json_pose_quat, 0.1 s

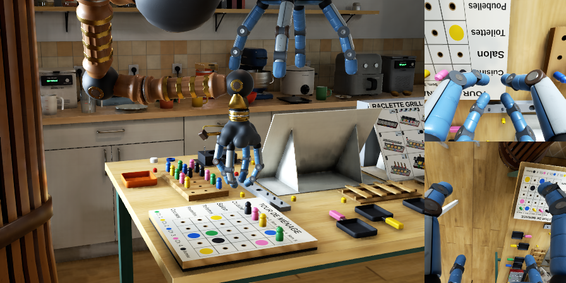R 580 92 477, 0 0 -100, 0 100 0, 195, tips 0 -110 179, 109 0 179, 0 109 179, -109 0 179. L 362 521 101, 0 0 -100, -99 11 0, 37, tips 0 28 179, 28 0 179, 0 -28 179, -28 0 179. Camera 748 -871 551, -31 92 -23, 95 32 0
{"right": {"position": [0.580, 0.092, 0.477], "rotation": [0.001, 0.000, -1.000, 0.001], "gripper": 0.195, "thumb": [0.000, -0.110, 0.179], "index": [0.109, 0.000, 0.179], "middle": [0.000, 0.109, 0.179], "ring": [-0.109, 0.000, 0.179]}, "left": {"position": [0.362, 0.521, 0.101], "rotation": [0.000, -0.666, 0.746, -0.001], "gripper": 0.037, "thumb": [0.000, 0.028, 0.179], "index": [0.028, 0.000, 0.179], "middle": [0.000, -0.028, 0.179], "ring": [-0.028, 0.000, 0.179]}}

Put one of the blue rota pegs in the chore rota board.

{"right": {"rotation": [0.001, 0.001, -1.000, 0.001]}, "left": {"position": [0.329, 0.562, 0.101], "rotation": [-0.001, -0.667, 0.745, 0.000], "thumb": [0.000, 0.029, 0.179], "index": [0.029, 0.000, 0.179], "ring": [-0.029, 0.000, 0.179]}}
